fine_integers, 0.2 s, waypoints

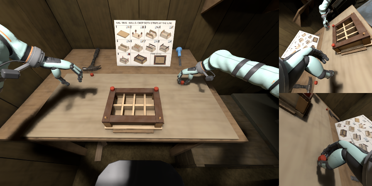R 590 -264 40, 1 0 -100, 52 86 1, 15, tips 13 25 104, 20 53 105, 5 52 105. L 444 279 182, 0 1 -100, -57 82 1, 33, tips 12 -16 105, 20 -62 105, 5 -62 105. Base. Head 1 42. Camera 155 1 460, 63 1 -77, 1 -100 0
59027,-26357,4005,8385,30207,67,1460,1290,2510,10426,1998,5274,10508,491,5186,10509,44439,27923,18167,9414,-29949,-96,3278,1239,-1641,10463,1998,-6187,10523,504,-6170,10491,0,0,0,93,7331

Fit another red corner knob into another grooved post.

57441,-25374,6744,7991,30325,63,21,1346,3396,10212,1908,4753,10346,462,4705,10342,44429,27933,18166,9415,-29951,-90,3306,1227,-1654,10463,1975,-6232,10517,498,-6089,10486,22,-2,1,106,7327
